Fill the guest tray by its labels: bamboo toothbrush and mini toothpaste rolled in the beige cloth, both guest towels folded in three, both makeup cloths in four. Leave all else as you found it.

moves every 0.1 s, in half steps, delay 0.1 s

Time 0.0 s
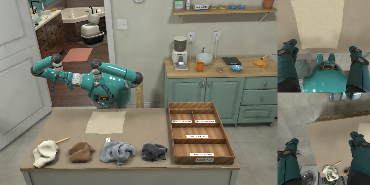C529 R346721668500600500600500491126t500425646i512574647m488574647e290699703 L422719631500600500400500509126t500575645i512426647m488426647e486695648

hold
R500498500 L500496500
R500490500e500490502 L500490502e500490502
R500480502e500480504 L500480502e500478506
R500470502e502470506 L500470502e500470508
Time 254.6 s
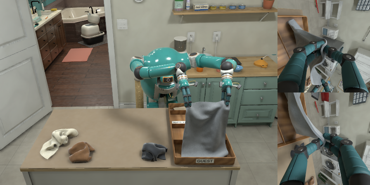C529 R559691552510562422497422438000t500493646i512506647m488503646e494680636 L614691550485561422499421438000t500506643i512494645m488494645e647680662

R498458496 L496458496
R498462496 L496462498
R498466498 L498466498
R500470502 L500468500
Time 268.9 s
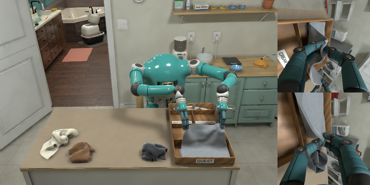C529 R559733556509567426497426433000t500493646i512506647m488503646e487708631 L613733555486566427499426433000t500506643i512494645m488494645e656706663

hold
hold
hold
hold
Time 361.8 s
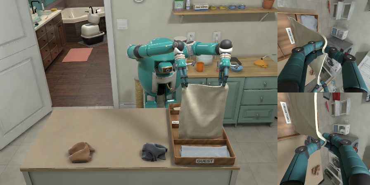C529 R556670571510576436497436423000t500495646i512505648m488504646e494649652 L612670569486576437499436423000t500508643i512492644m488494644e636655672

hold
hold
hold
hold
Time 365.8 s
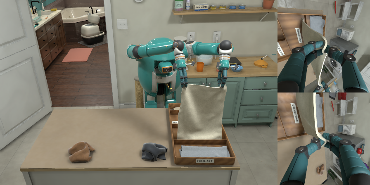C529 R557675579510582444496444417000t500495646i512505648m488504646e492649652 L612676577486582445498444417000t500508643i512492645m488494644e641657675

R502512525508500500500 L502510525508500500500
R502512523508500500500 L500510525508500500500
R501510519506500500500 L499508518506500500500
R499508512504500499500 L501506513504500499500
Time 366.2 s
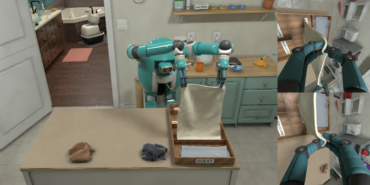C529 R557677584510585448496448414000t500495646i512505648m488504646e491650652 L613678582486585449499448414000t500508643i512492645m488494644e644657677

R498504506 L500504506
hold
hold
hold
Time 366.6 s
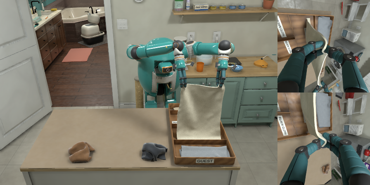C529 R557678586511586450496450414000t500495646i512505648m488504646e490650651 L613679583486586451498450413000t500508643i512492645m488494644e644657677

hold
hold
hold
hold
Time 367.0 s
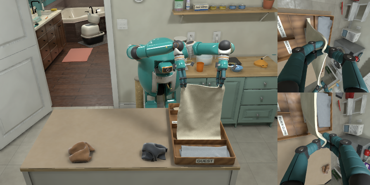C529 R557678585511586450496450413000t500495646i512505648m488504646e490650651 L613679583486586451498450413000t500508643i512492645m488494644e644657677

hold
hold
hold
hold
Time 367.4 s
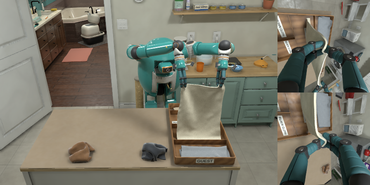C529 R557678585511586450496450413000t500495646i512505648m488504646e490650651 L613679583486586451498450413000t500508643i512492645m488494644e644657677

hold
hold
R500506506502500501500 L500506508502500501500
R500514515504500501500 L500512515504500501500
R501520521506500500500 L503516519506500500500
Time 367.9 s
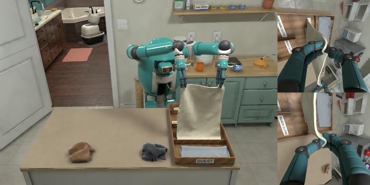C529 R557679586510586451496451413000t500495646i512505648m488504646e490650651 L613680584486586451498451413000t500508643i512492645m488494644e645657677

R502522523508500500500 L500520523508500500500
R500524525508500500500 L500522525508500500500
R500526525506500500500 L502524525508500500500
R500526523506500500500 L502524523506502500500
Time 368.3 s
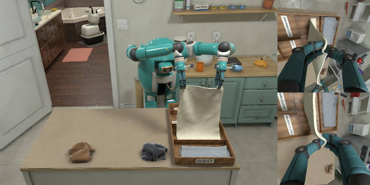C529 R557685592510589456496456410000t500495646i512505648m488504646e487653650 L613685590486589457499456410000t500508643i512492645m488494644e648659680

R501526519506500500500 L501524521506502500500
R502528517506500500500 L499524518
R500530516 L500530516504500499500
R500532515504500501500 L502530515504500499500
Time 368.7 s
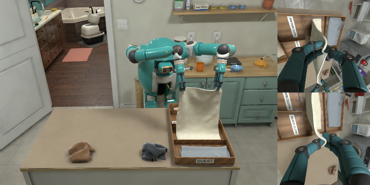C529 R558690596511591459496459409000t500495646i512505648m488504646e485655649 L613690594486591460498459409000t500508643i512492645m488494644e651661682

R500530515504500501500e493508496 L502530515504500501500
R500528515504500499500e490504497 L501530513504500501500
R501526513504500499500e492510498 L499528512
R500520508 L499518510502500501500
